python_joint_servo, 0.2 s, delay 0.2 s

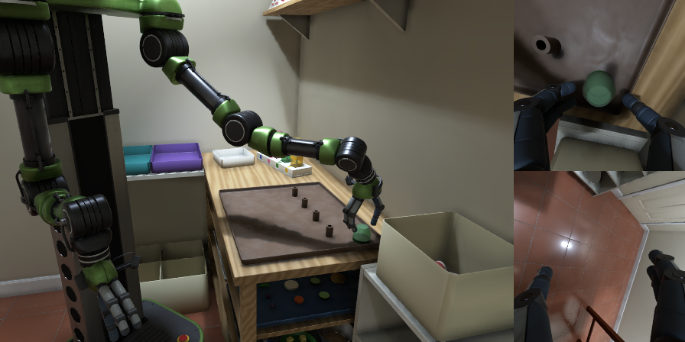R joints 14 -12 118 0 -103 0, 471 -320 829, 66 -17 -73, 71 -18 68, 126, tips 0 -75 146, 12 74 147, -12 74 147. L joints 5 46 44 -33 -67 -121, 755 329 861, 0 0 -100, 56 83 0, 63, tips 0 40 146, 12 -39 146, -12 -40 146. Torso joints 618. Base. Camera 994 -642 1350, -51 80 -32, 84 54 0
right.servo_j([0.247, -0.203, 2.051, -0.002, -1.796, 0.005])
right.gripper.move(0.126)
right.move_thumb(0.000, -0.075, 0.146)
right.move_index(0.012, 0.074, 0.147)
right.move_middle(-0.012, 0.074, 0.147)
left.servo_j([0.079, 0.795, 0.776, -0.581, -1.163, -2.114])
left.gripper.move(0.063)
left.move_thumb(0.000, 0.040, 0.146)
left.move_index(0.012, -0.039, 0.146)
left.move_middle(-0.012, -0.040, 0.146)
torso.move(0.618)
base.move(0.000, 0.000, 0.000)

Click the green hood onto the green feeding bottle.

right.servo_j([0.249, -0.203, 2.049, -0.002, -1.794, 0.004])
left.servo_j([0.080, 0.811, 0.675, -0.604, -1.090, -2.061])
